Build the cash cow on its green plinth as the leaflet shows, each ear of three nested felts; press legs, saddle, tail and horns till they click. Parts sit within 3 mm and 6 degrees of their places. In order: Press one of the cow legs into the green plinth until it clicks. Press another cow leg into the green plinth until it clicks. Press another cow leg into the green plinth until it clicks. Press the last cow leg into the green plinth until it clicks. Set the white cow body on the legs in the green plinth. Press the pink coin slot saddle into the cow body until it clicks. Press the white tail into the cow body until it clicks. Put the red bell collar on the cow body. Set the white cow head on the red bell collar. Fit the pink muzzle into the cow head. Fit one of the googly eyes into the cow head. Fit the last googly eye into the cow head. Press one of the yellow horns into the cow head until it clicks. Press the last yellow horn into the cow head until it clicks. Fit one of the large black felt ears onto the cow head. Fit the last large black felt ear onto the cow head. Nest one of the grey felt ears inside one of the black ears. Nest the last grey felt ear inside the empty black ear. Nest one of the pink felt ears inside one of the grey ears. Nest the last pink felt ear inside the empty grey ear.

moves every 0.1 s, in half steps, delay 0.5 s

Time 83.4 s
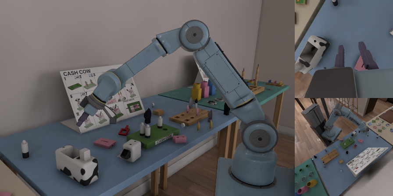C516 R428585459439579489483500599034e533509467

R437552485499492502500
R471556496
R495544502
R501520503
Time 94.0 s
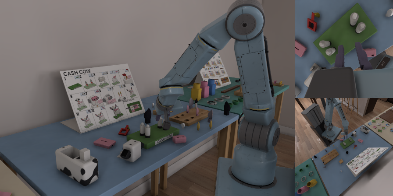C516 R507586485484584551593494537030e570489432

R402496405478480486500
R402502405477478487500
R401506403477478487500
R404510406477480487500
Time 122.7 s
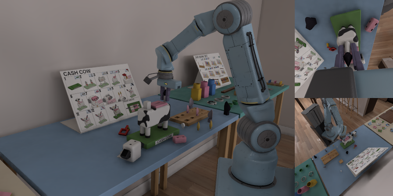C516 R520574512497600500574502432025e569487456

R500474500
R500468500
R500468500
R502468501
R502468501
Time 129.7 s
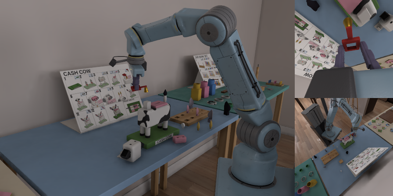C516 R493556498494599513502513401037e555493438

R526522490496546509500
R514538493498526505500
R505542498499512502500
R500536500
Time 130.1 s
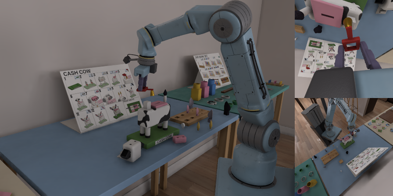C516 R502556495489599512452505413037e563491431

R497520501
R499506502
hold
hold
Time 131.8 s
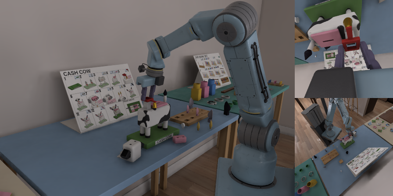C516 R505567493486598512431499427037e560494426

hold
hold
R500512500
R500526500
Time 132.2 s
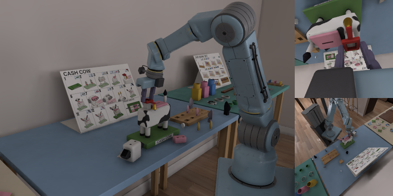C516 R505568493486598512431499427037e560494426

R500530500
R500522500
R500512500
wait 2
R500502500500500500515
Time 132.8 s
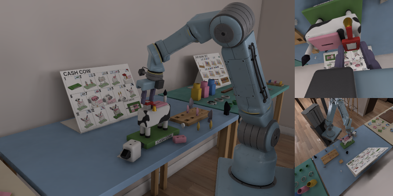C516 R505572493486598512431499427037e558495426

R500502500500500500506
hold
hold
hold
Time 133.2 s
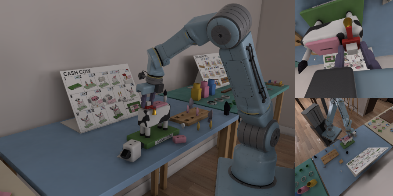C516 R505574493486598512431499427037e557495426

hold
R503482497500498500500
R504460491501492498500
R493448477502472495500
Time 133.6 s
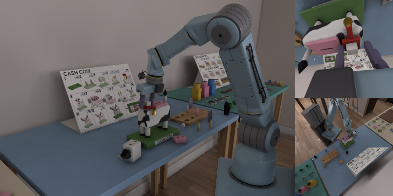C516 R505574493486598512431499427043e557495426

R479450464501452492517
R473464457502442490500
R470482454503436488500
R469496453501436487500
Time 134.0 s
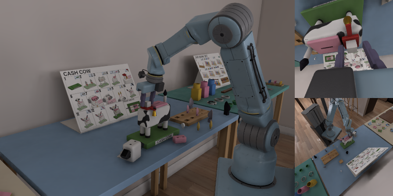C516 R505568492487598512436501423043e560494426

R469498451500434489500
R471498452500436491500
R470500454500436491500
R469502453500434491500
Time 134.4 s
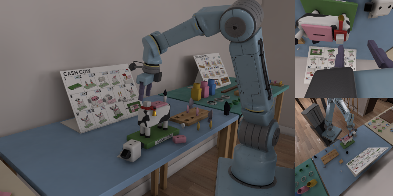C516 R500562483489599509470505405060e566491429

R471502452499434493500
R471510452499436493500
R470526454499436493500
R473562457496442494500
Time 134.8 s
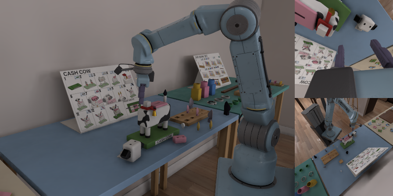C516 R494562473494600505520506402060e565490431

R478592466495450496500
R483608475497464497500
R490608482499478497500
R496588489500486500500
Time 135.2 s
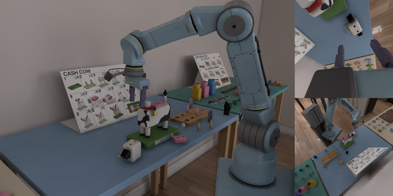C516 R487565462498600502565503424060e561492432

R496560494500490500500
R499528497
hold
R500500500
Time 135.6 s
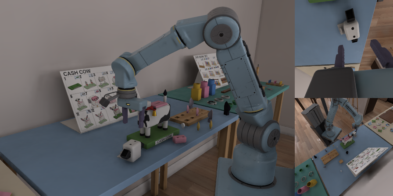C516 R484586456501600500584499445060e550498429

hold
hold
hold
hold
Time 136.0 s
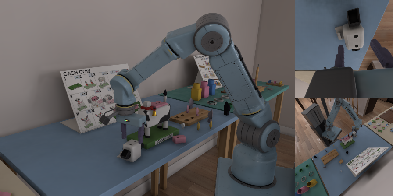C516 R483595456501600500586499449060e546501428

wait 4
R502524501
R506546501
R504550500
R505538498499500502500
R503522499
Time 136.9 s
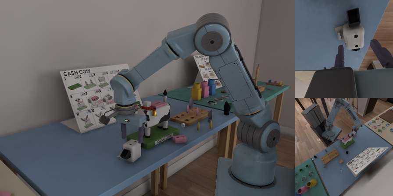C516 R483595455501600500586499449060e546501428

hold
hold
R500500500498500499481
hold
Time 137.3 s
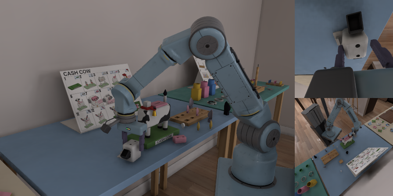C516 R484605455500600500586500449060e542504427

R500500500500500500500
hold
hold
hold
hold
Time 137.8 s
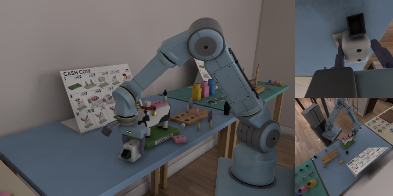C516 R484605456500600499586499449056e542504428

R500500500500500500490
hold
hold
hold
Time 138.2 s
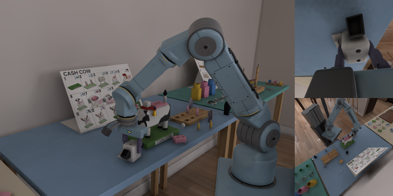C516 R484605455500600499586499449047e542504428

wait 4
R500466500500498500500
R501430503500492500500
R504400506500486500500
R503382508500480500500
R507374508500476500500
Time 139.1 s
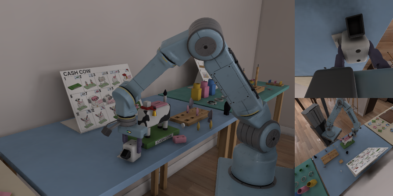C516 R484605455500600499586499449047e542504428

R508374510501472498500
R510386516501458498500
R512406521500444500500
R518434523500436500500
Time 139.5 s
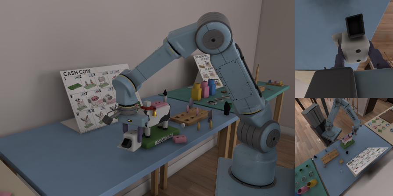C516 R485589456500600499590499456047e552496431

R520464524500432500500
R518484523500430500500
R517492525500432500500
R518498523502432501500
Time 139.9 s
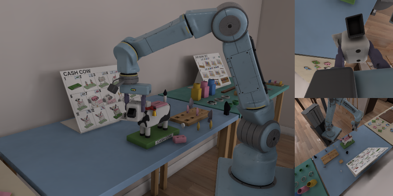C516 R487560460500600499599500489047e563490439

R520498524502430501500
R520500524500432500500
R517500525501432498500
R519500526501432498500
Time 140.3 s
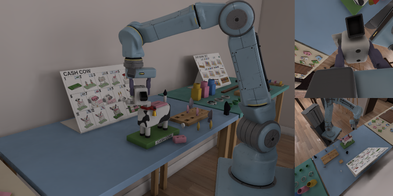C516 R491555464500600499594500533047e568488444

R520500524500432500500
R518500523500430500500
R518498523500432500500
R520500524500432500500
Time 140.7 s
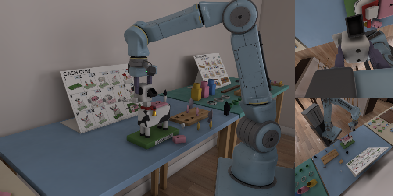C516 R495555470500600500565500576047e571486448

R520500524500432500500
R518502523500432500500
R517504525502432501500
R519508526502432501500
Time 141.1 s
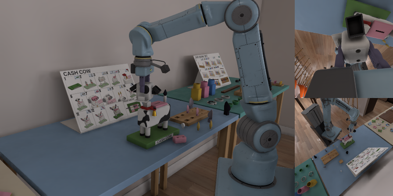C516 R499555476501600500512500599047e574485451

R519512522500438500500
R512514517500452500500
R508512512500466500500
R504506506500482500500
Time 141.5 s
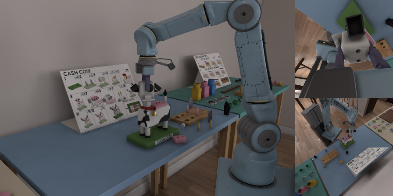C516 R503556480501600500467500594047e577485453

R502502501500494500500
hold
hold
hold
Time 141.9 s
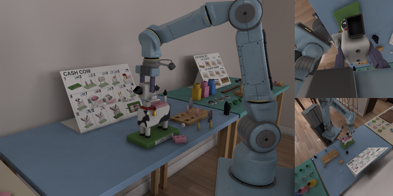C516 R506559485500600500429500570047e578485454

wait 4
R499506502
R499514502
R498514499
R498508499
R500504500
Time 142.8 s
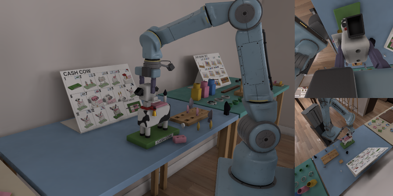C516 R506559485500600500427500568047e578485455

hold
hold
hold
R500510500
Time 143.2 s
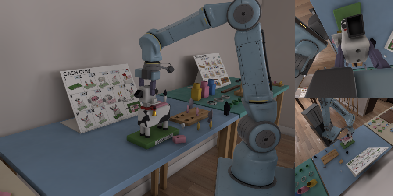C516 R506562485500600500427500568047e577485455

R500520500
R500522500e488502492
R500516500
R500508500
hold
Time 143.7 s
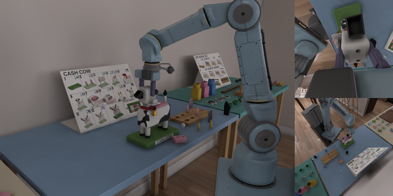C516 R506562485500600500427500568047e577485455

R500500500
hold
R500500500500500500515
R500500500500500500505
